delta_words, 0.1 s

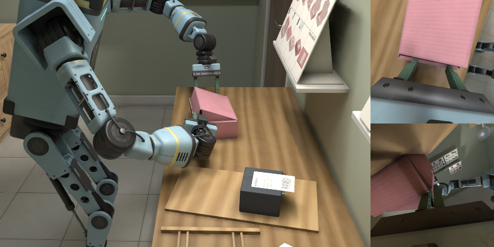R 33 684 1384, -7 -1 100, -96 -27 -7, 9. L 79 690 1601, 3 92 -39, -100 0 -8, 70. Base. Camera 770, -1 46 89, 100 1 0

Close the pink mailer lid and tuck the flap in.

R down 4 near 9 tipleft 1 open 1 L left 1 down 9 away 1 tipaway 1 open 1 B500500500
